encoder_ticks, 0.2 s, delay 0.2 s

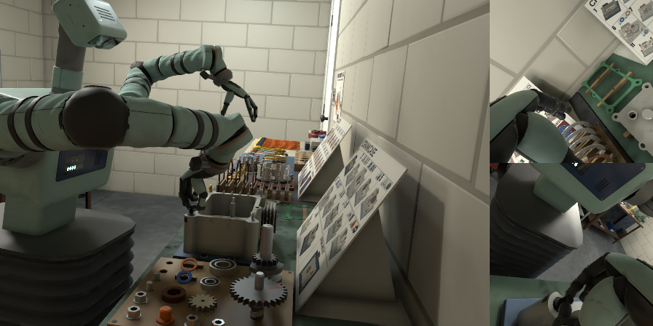R joints 103 47 -83 98 162 -89 -57, 397 -28 964, 0 0 -100, -84 54 0, 3, tips 14 25 91, 15 46 93, 6 37 63. L joints 89 136 -57 128 130 -79 53, 352 424 1132, 0 0 -100, -99 -16 0, 81, tips 13 10 103, 18 -89 104, 3 -90 105. Torso joints 200. Camera 741 -872 1241, -26 95 -18, 96 28 6
3219,2578,1100,3163,3896,1037,1398,3,14,25,91,15,46,93,6,37,63,3056,3599,1405,3505,3529,1146,2655,81,13,10,103,18,-89,104,3,-90,105,200

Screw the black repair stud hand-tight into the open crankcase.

3203,2601,1113,3192,3851,1092,1444,0,16,36,86,18,37,86,6,37,58,3055,3598,1405,3507,3526,1148,2657,81,13,10,103,18,-89,104,3,-90,105,201
